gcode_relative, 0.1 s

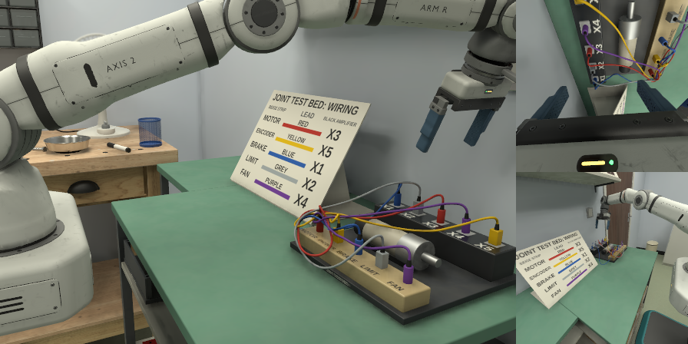R 760 -166 228, -1 38 -92, -100 -3 0, 110. Base. Camera 124 -710 372, 43 87 -26, 90 -44 1

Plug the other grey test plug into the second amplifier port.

M2
